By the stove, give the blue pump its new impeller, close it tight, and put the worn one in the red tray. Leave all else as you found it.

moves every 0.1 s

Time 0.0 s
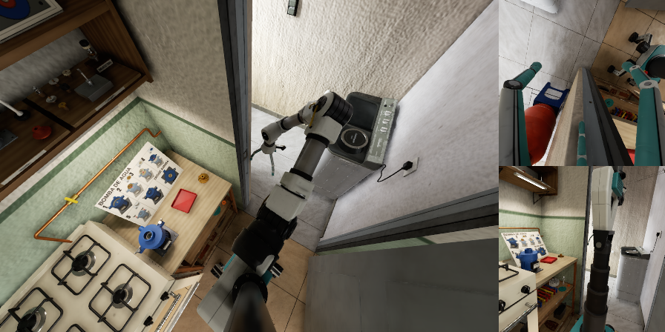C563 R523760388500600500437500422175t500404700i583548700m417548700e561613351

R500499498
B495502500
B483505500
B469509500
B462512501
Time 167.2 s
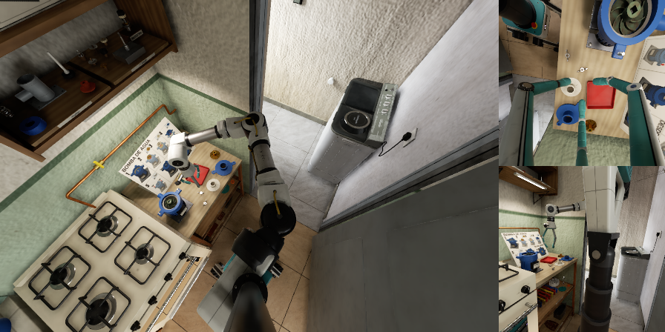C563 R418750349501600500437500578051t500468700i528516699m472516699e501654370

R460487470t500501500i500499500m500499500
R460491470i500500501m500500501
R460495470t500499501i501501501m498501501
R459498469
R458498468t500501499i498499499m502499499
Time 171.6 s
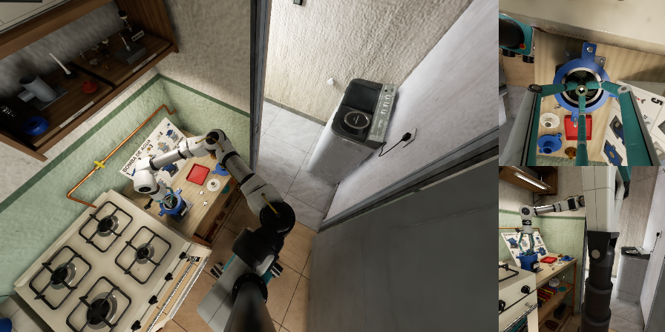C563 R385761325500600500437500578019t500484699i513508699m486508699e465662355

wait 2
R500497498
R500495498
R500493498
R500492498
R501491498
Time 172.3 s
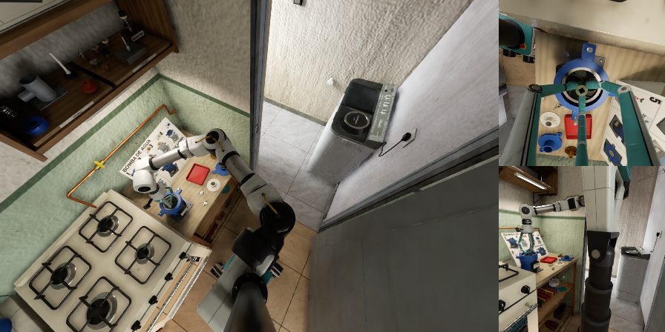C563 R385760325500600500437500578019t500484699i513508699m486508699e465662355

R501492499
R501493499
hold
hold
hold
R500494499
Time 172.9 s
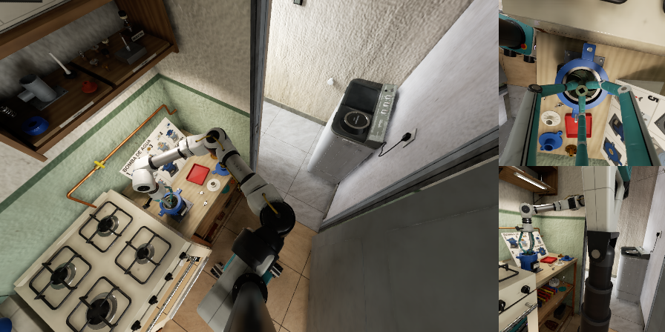C563 R386758325500600500437500578019t500484699i513508699m486508699e465661355

R500490499
R500487499
R500486498
R501486498
R501486498
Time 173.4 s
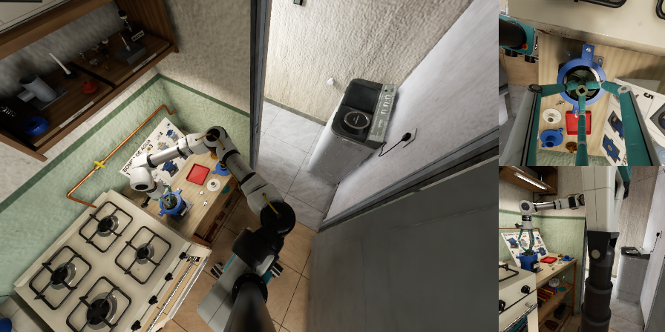C563 R386753325500600500437500578019t500484699i513508699m486508699e466659356

hold
hold
R500497499
hold
Rt500514495i480488491m519488492
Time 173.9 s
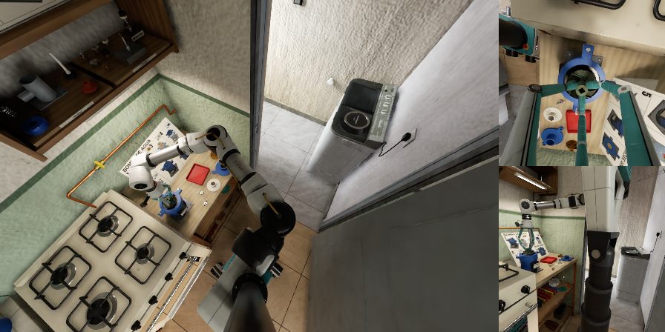C563 R386752325500600500437500578019t500484699i513508699m486508699e466658356

hold
R500494498
R500488498
R500482498
R501479499
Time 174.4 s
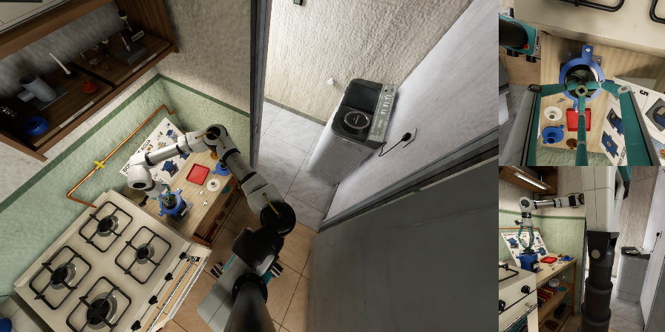C563 R385749325500600500437500578019t500484699i513508699m486508699e466656356

R505480506
R511485517
R518490529500501500500
R522493538500503500500
R523496542500504500500
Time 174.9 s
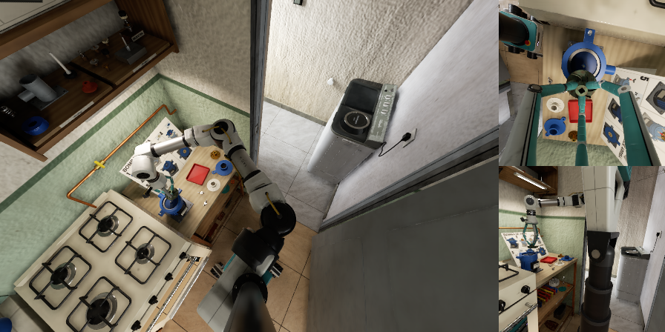C563 R391744335500600500438500579019t500484699i513508699m486508699e473654361

R522499543500505500500
R521503542501505500500
R519506542501505500500
R518508542501505500500
R516511542500505499500
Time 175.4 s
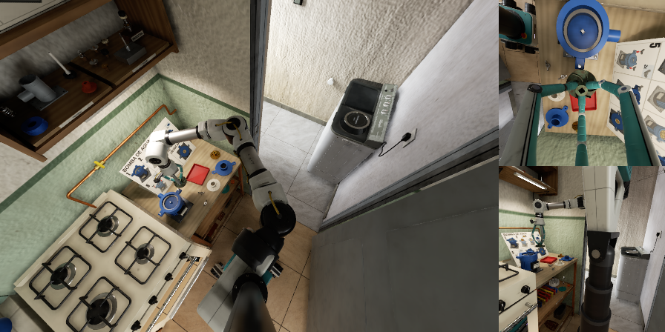C563 R399746353500600500444500583019t500484699i513508699m486508699e484655366

R515513540500504500500e517506506
R514515538500504500500
R514516536501504500500
R513518533501505500500
R512522531501505500500
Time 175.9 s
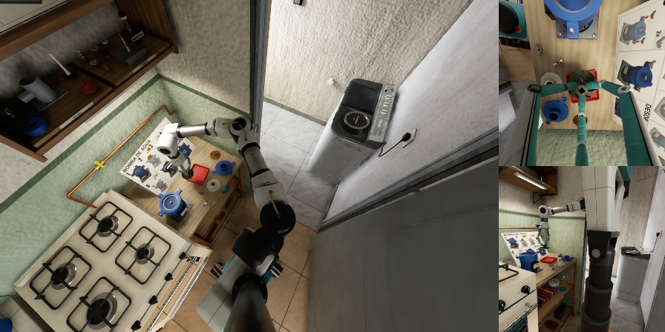C563 R405754369500600500450500586019t500484699i513508699m486508699e490658367

R512526530501505500500
R511531528501505500500
R511536525500505500500
R509538519
R507540511500503501500t500514496i481487492m520489492
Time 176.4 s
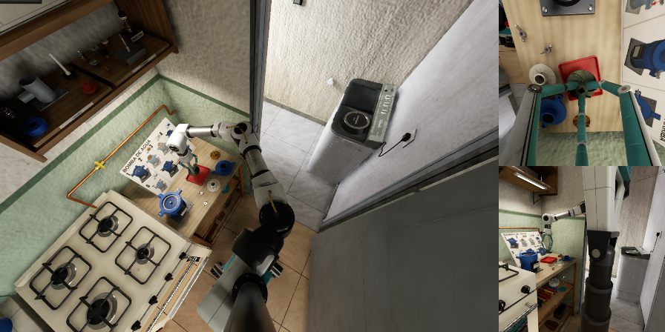C563 R409769380501600500455501589019t500484699i513508699m486508699e492665367

R504539505
R503537502
R502531500501500500500
R502525500
R500517499
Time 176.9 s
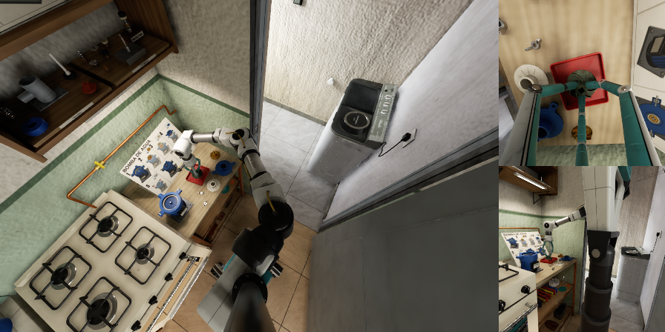C563 R410783381500600500456500590019t500484699i513507699m486508699e490673365

R501512499
R500508498
R501506498
R500506498
R501505498
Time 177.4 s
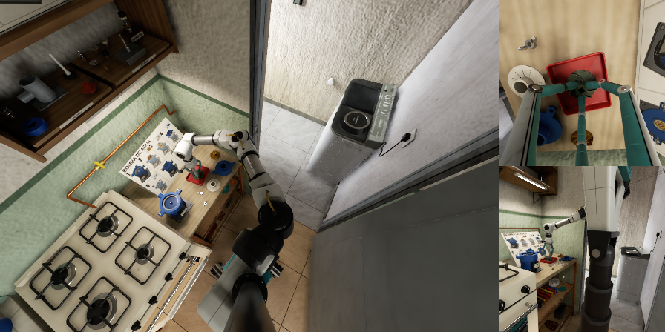C563 R410788381500600500456500590019t500484699i513507699m486508699e489676364

R501504498
hold
hold
R500500499
R500501498
hold
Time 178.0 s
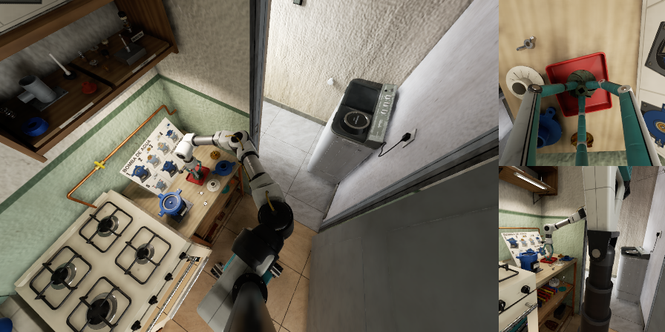C563 R410789381500600500456500590019t500484699i513507699m486508699e489677364

R500502498
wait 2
R501501499
Rt500511497i485492494m515491494
Rt500504499i495497498m505497498
Rt500499500i501500500m499500500
Rt500499500i501500500m499501500
Rt500498500i501501500m499501500
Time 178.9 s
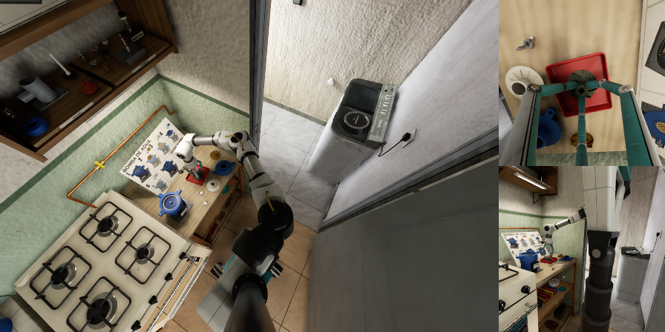C563 R410789381500600500456500590022t500482699i515508699m485509699e489677364

Rt500498500i501501500m498501500
Rt500494500i506504500m495503500
Rt500493500i508505500m493504500
Rt500494500
hold
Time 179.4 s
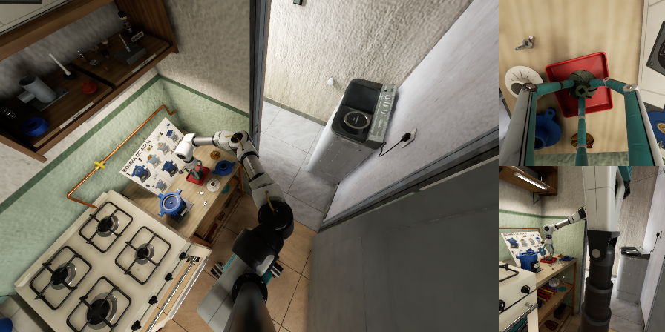C563 R410789381500600500456500590039t500474699i523513699m478513699e489677364

hold
hold
R499490498
R499481499
R499471499
R501468499
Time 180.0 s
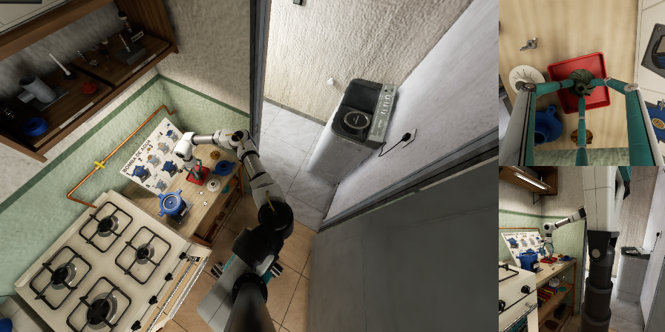C563 R410785381500600500456500590041t500473699i524513699m477513699e490675365

R503472502501504499500e505483505
R507478508502508499500
R512483517504512498500
R516486525504514498500
R520489532505514498500
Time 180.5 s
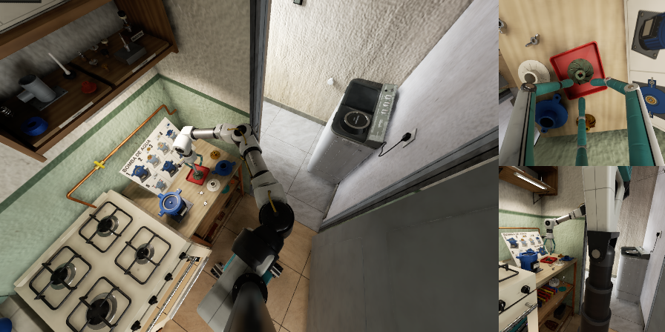C563 R413776386502600504467497594041t500473699i524513699m477513699e493668367

R523491536505514498500
R525494536504513498500
R524496534504513498500
R523499532503511499500
R522501530503510500500
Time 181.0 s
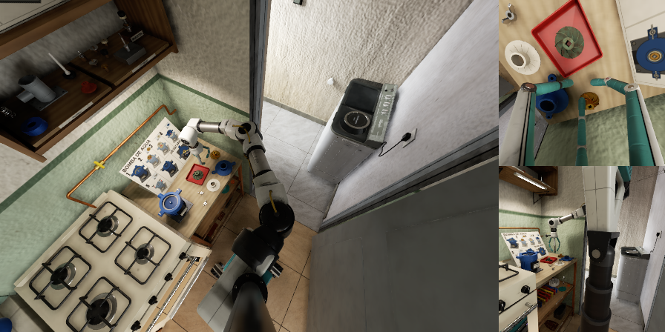C563 R423774401506599508485492599041t500473699i524513699m477513699e497667368

R522504530502508500500
R521506530502508500500
R521509531501508500500
R520511530501508501500
R518510526501507501500
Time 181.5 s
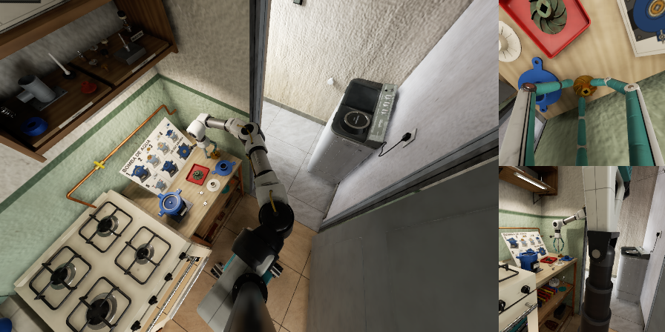C563 R432777414506599509497491600041t500473699i524513699m477513699e500669368

R515508520502505500500
R509504512
hold
hold
hold
hold
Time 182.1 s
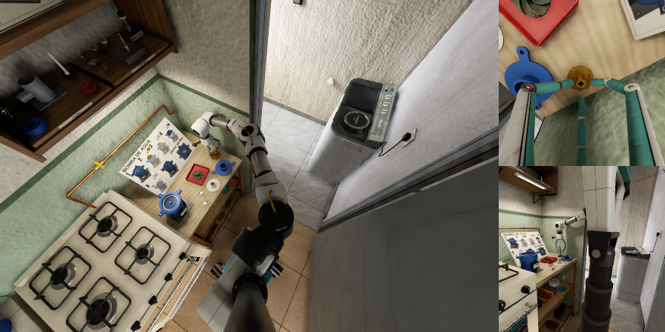C563 R435780420507599511501489599041t500473699i524513699m477513699e500671368

R501501498i499500500
R500504499t500504499i494497499m505497499
R500508498t500499500i500501500m499500500
R500509498t500504499i495497499m504498499
R500511498t500499501i502501501m498501501
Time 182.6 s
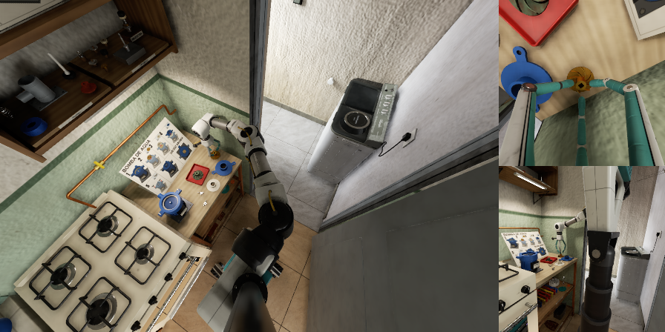C563 R435783420507599511501489599035t500476698i520512699m480512698e499673367

R500511498
R500511498
R500511498t500499500
R500510499
R501507499
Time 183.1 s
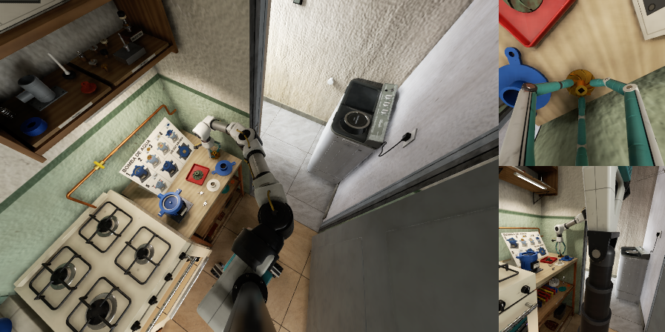C563 R435788420507599511501489599039t500474699i522513700m478513699e497676366

R501504499
hold
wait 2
R500498498t500503500i497498500m502499500
Rt500505500i495497500m504498500
hold
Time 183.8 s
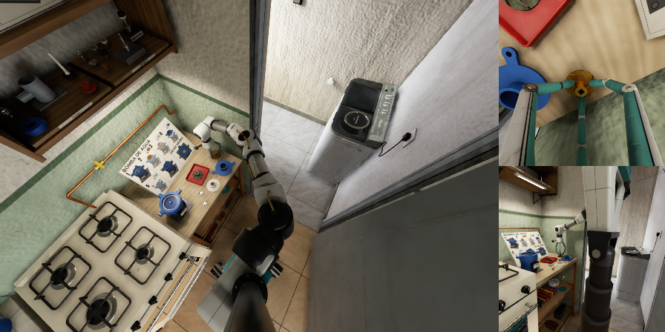C563 R435789420507599511501489599034t500476699i519511700m480512699e496677366

Rt500505500i495497500m504498500
Rt500505500i495497500m504498500
Rt500505500i495497500m504498500
Rt500505500i495497500m500500501
Rt500499500i495497500
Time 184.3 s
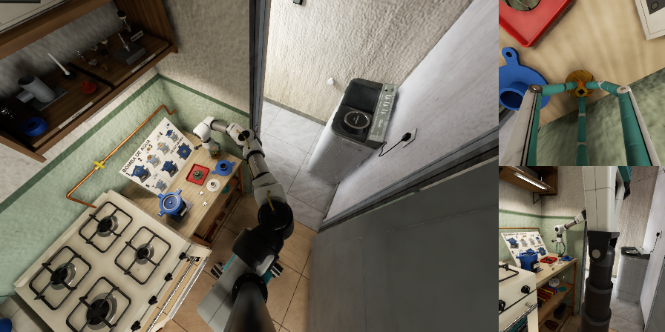C563 R435789421507599511501489599022t500482700i512507700m482510700e496677366

Rt500506498i493496497m508495497
Rt500511496i487493494m516491494
Rt500513496i487493494m517490494
hold
Rt500511497m516490494
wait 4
R501497498
hold
hold
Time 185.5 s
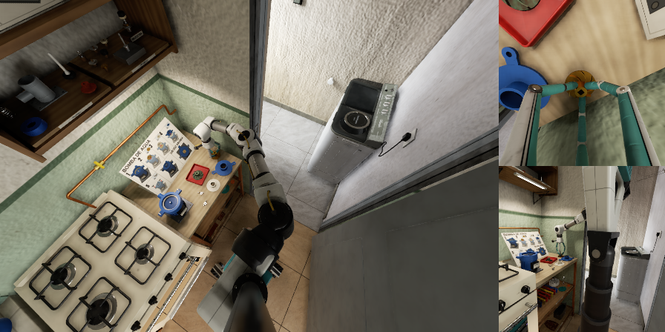C563 R435789420507599511501489599019t500484699i511506699m484510700e497677366

Ri487494495m515489494
hold
hold
R500493497
R500489496
R500486496
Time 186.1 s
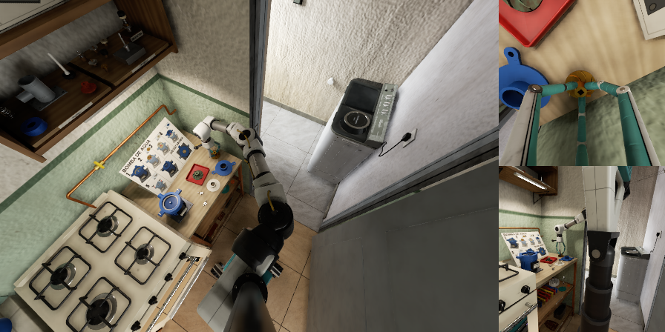C563 R435788420507599511501489599019t500484699i511506699m484509700e497676366

R500485497
R500484498t500512496i485493494m518488492
R499484498t500514495i483492493m520486491
R499488497t500516494i481491492m522485490
hold
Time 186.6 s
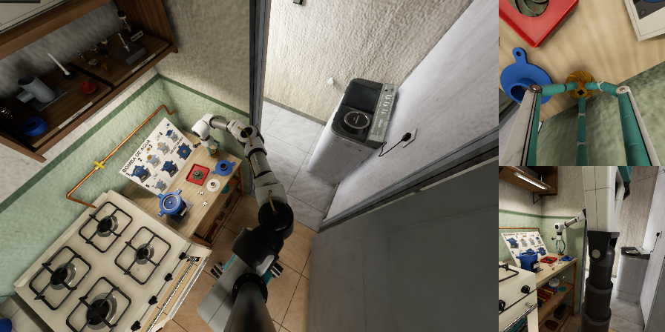C563 R435783420507599511501489599018t500484699i510507699m484509699e499673367

Rt500515495m521485491
hold
hold
R498491493
R494484488
R490474481
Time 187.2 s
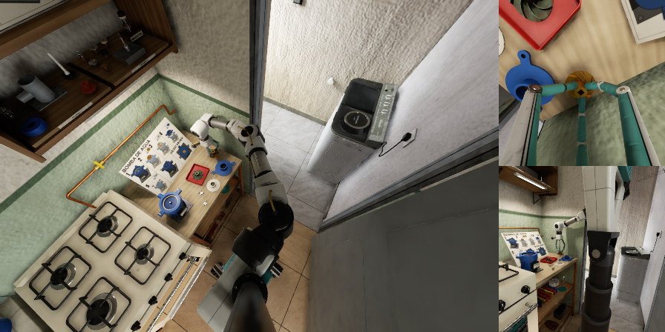C563 R434780418507599511501489599018t500484699i510507699m484509699e500672367

R487469475
R484466471
R482467469e498482502
R481468467500498500500
R481469465499496500500
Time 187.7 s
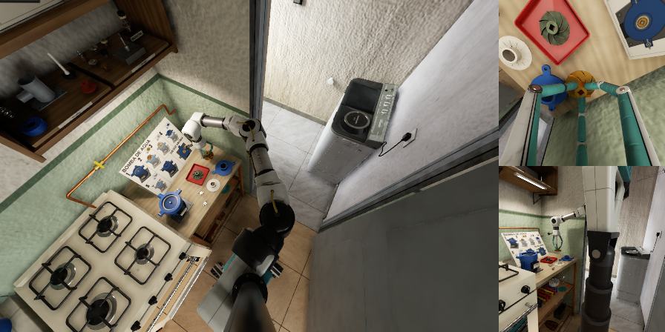C563 R427768406506599511500489599018t500484699i510507699m484509699e501664369

R481470463499494500500
R482471463499494500500
R483472462500494500500
R483473462500494500500
R483474461500494500500
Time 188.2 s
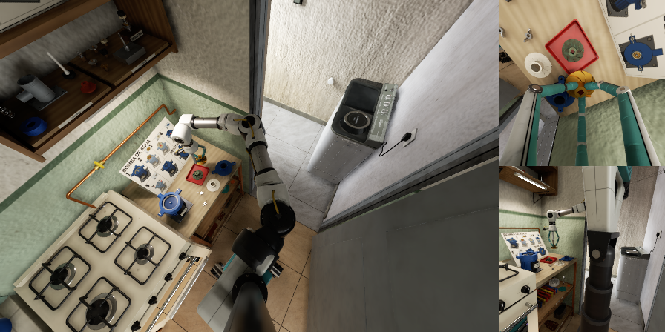C563 R419756392505599511491489599018t500484699i510507699m484509699e500658369

R482476460500494499500
R481478460500494499500e486489497
R481480460500494500500
R482483460499493500500
R482485459499492500500t499514496i483492493m522485490
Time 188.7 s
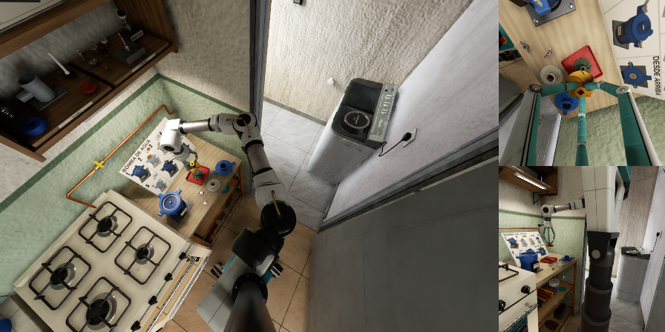C563 R411749376504599512482489598018t500484699i510506699m484509699e495653368

R482487459499489500500
R481488458500486500500
R481489459500485500500
R481490457500484500500
R481490457500484500500
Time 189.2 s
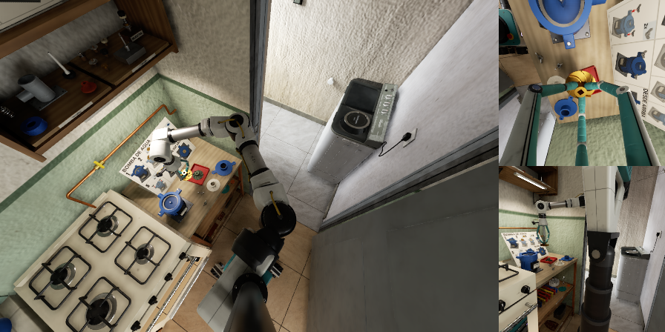C563 R403745360502599512463490592018t500484699i510506699m484509699e487651366

R481491455500483500500e478495492
R480493455500484500500
R480495456500484500500
R483497461500486500500
R486498469500489500500
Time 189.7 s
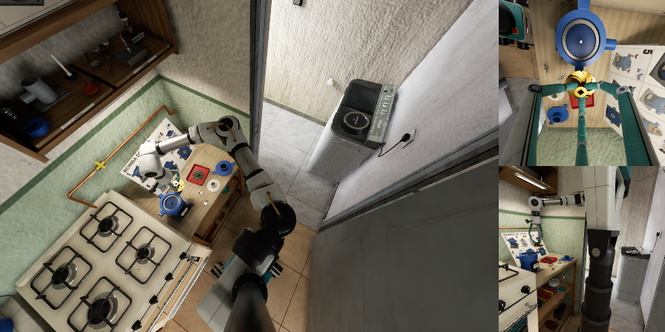C563 R395745343500599512444490582018t500484699i510506699m484509699e478652363

R492498480500493500500
hold
hold
Rt499515495i484492494
Rt499515495
Rt499514495
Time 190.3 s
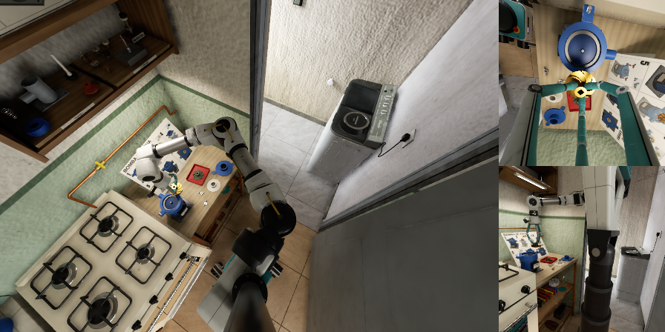C563 R393745340499599512440490579018t500484699i510506699m484509699e475652361

Rt499514495
Rt499515496
R500499499t499514496i484493494
Rt499514496
Rt499515495
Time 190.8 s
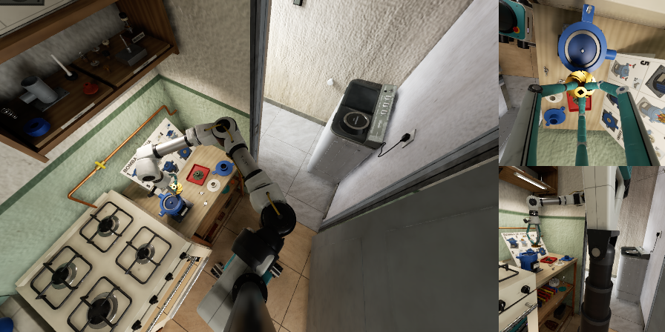C563 R393745340499599512440490579018t500484699i510506699m484509699e475652361

hold
hold
R496498492
R492499485499501500500
R488499478497502500500
R486500474496503500500
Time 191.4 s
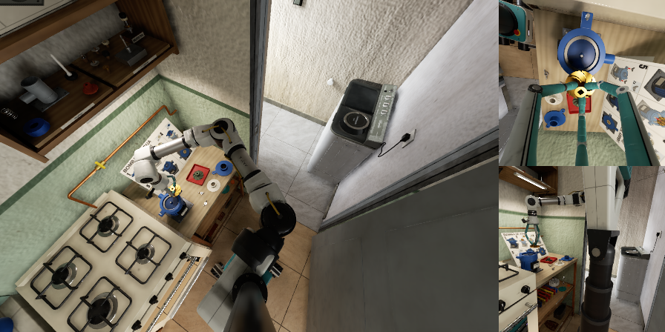C563 R391745336499599511441491580018t500484699i510506699m484509699e472653360

R486500474496503500500
R487501476496503500500
R489502480496503500500
R492505483496503500500
R494511486
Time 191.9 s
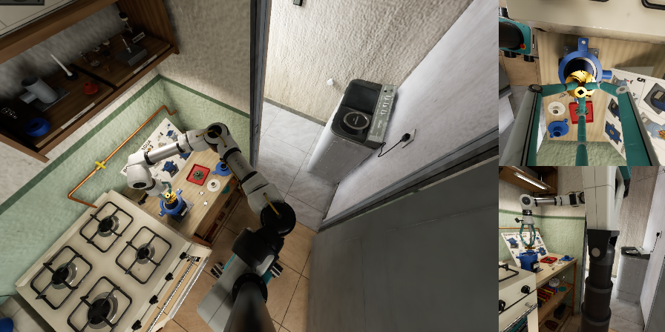C563 R386747327500600505444496583018t500484699i510506699m484509699e467655357

R495516489
R497517491
R498516494
R499510496
hold
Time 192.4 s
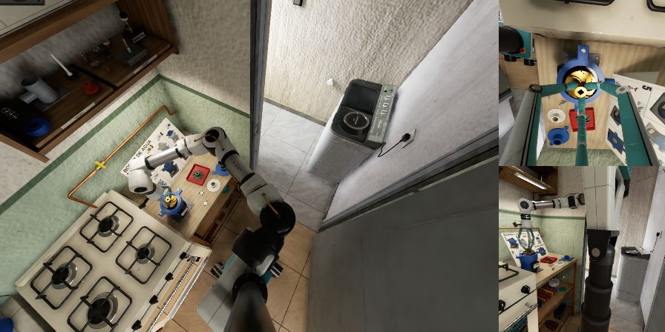C563 R385754324500600504445497583018t500484699i510506699m484509699e464659355

R500500498
hold
hold
hold
R501501499501500501500
R502503499
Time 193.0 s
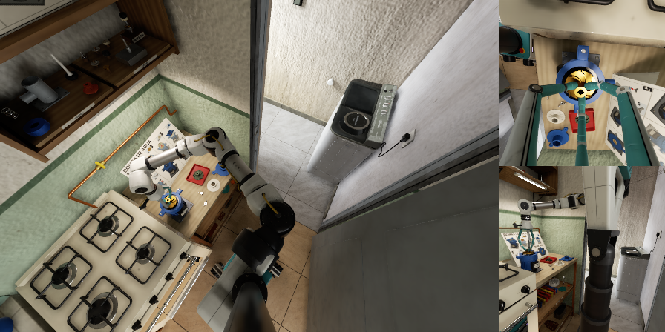C563 R385755324499600504445496583018t500484699i510506699m484509699e464660355

R502505499502500501500
R501504499t499515495i484494494m522484489
R500504499
R500503499
R500504499
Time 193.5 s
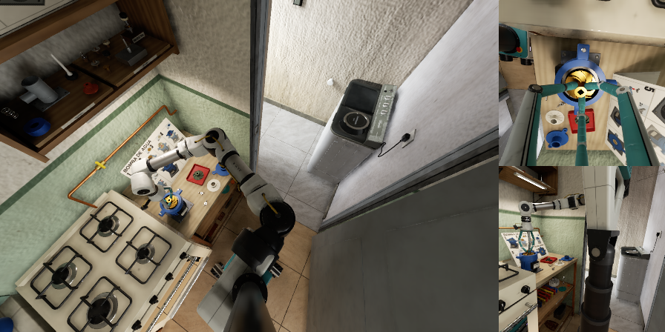C563 R385757325499600505445495583018t500484699i510507699m484509699e465661355

R501504499
R501504498
R501503499
R500503499
R500502499
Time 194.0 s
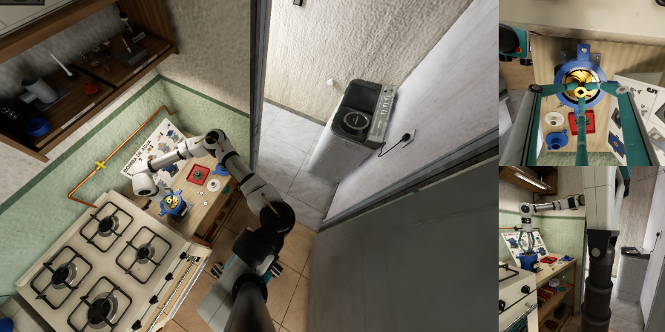C563 R385759325499600505445495583018t500484699i510506699m484509699e464662355

R500501499
hold
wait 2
R501501499
R501503498
R500504499
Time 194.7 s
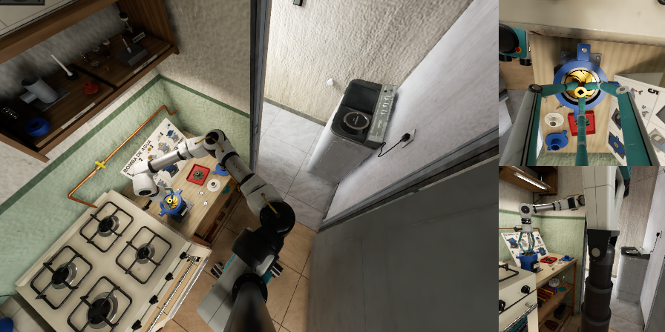C563 R385760325499600505445495583018t500484699i510506699m484509699e464662355

R500504499
R500504499
R500504499
R500504499
R501503499
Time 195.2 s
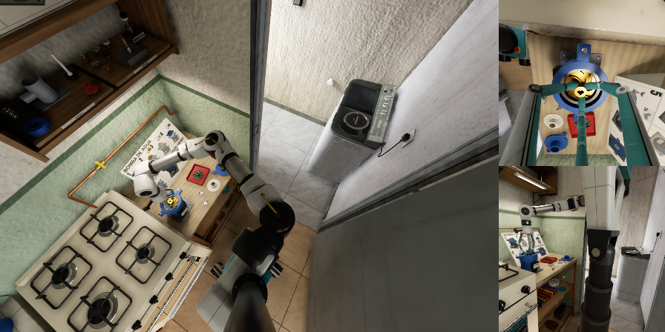C563 R385763325499600505445495583018t500484699i510506699m484509699e464664355

R501503499
R501503499
R501503499
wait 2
R501504499t499519493i479491492m529479486
R501505499t499520493i478490491m530478485
R501506499t499520493m527480487
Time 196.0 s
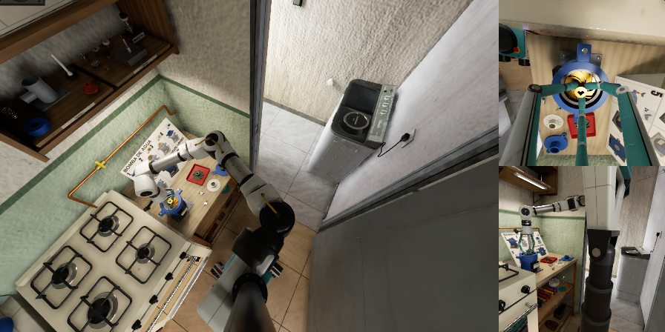C563 R384763325498600506445495583018t500484699i510506699m484509698e464664355

Rt499520493
R501506499t499520493
Rt499520493
Rt499520493i478491491
Rt499520493
Rt499520493
Rt499520493
Rt499520493
Rt499520493i479491492
Rt499520493
R502503500t499520493
R501501500t499520493
R501500500t499520493
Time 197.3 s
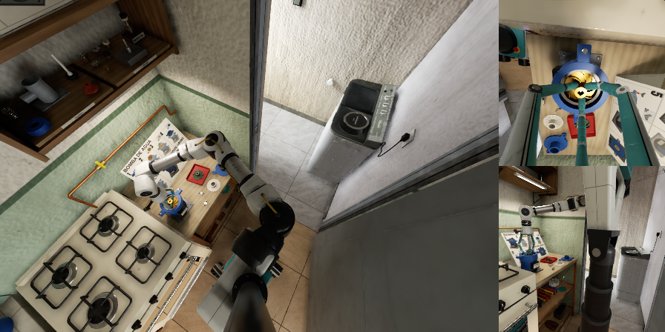C563 R384763325498600505445495583018t500485699i510506699m484509698e463664355

R501498500t498520493
R501497499t498520493
R501497499t498520493i479491492
Rt498520493
Rt498520492
Rt498520492
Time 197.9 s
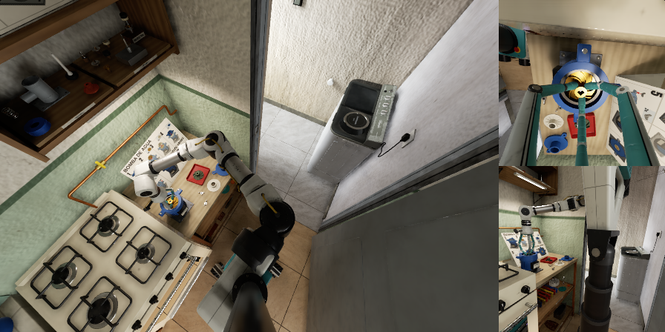C563 R385763325499600505445495583018t500485698i510506699m484509699e464664355

Rt498520492i479491491
Rt498520493
Rt498520493
Rt498520493
Rt498520493
Rt498520493
Rt498520493
R501498500t498520493
R501499500t499515495i484493494m521484491
Rt500505498i494498498m507495497
Rt500499500i500501500m499500500
Rt500499500i501501500m499501500
Rt500499500i501501500m498501500
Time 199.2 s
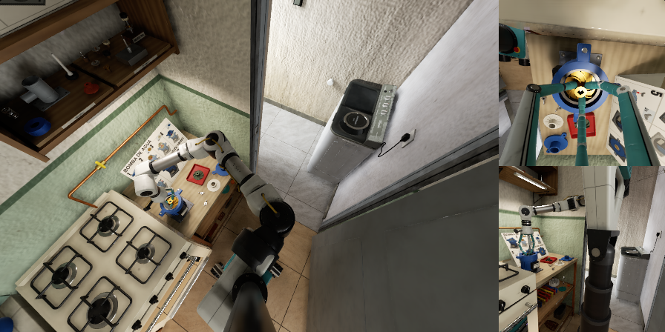C563 R385763325498600505445495583022t500482699i512507699m483510699e464664355

Rt500499500i501501500m498501500
Rt500495500i506504500m495503500
Rt500490500i512507499m494503500
Ri510506500
Rt500497500i505503500
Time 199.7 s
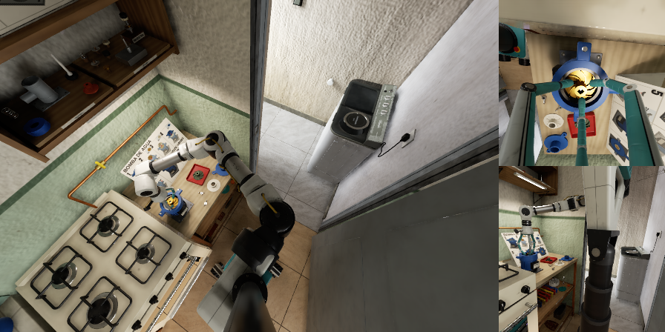C563 R385763325499600506445495583042t500472699i523513699m477513699e464664355

Rt500501501m500500501
hold
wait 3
R501491499498498500500t500499500m499500500
R501482499497495499500i501500501m499501500
R501473500496493499500
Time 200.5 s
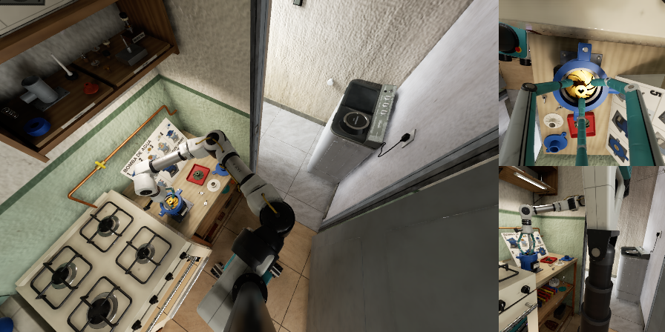C563 R385761325499600504443496582043t500472700i524514699m476514700e465663355

R500472500496492498500i501500500
R500478500497494499500
hold
hold
hold
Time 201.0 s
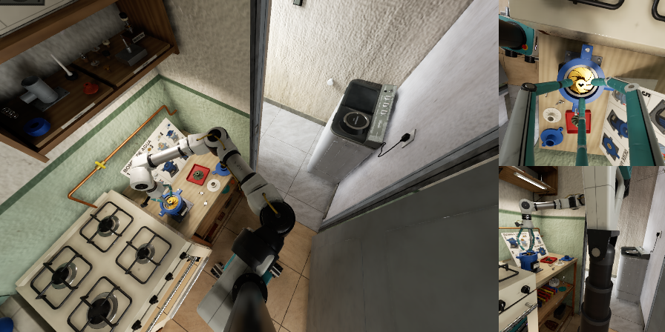C563 R385753325500600500437500578044t500472700i525514699m476514700e466660356

R500499498
hold
R502497500t500499500m499500500
R506493503
R512489508t500499500i501501500
R518485513
R525486518t500499500i501501500m499501500
